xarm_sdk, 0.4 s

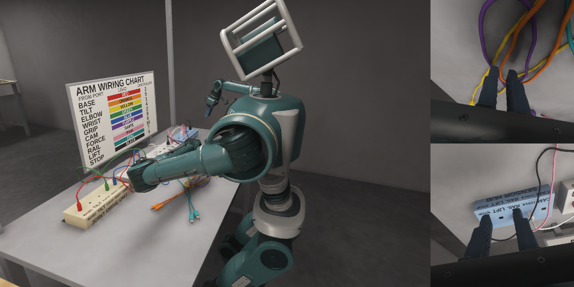R 446 -581 193, 34 0 -94, 0 100 0, 30. L 288 -159 31, -11 -49 -87, 98 -21 0, 13. Base. Camera -63 753 598, 30 -87 -39, -94 -33 3
right.set_servo_cartesian([445.9, -580.9, 193.3, 179.9, 20.2, 179.9])
right.set_gripper_position(231)
left.set_servo_cartesian([288.3, -158.8, 30.7, -180.0, 29.9, 77.8])
left.set_gripper_position(98)
base.move(0.0, 0.0, 0.0)

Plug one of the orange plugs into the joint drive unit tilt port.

right.set_servo_cartesian([446.0, -580.9, 193.2, 179.9, 20.2, 180.0])
left.set_servo_cartesian([288.1, -161.8, 20.2, -180.1, 30.0, 77.3])
base.move(0.0, -0.1, 0.0)
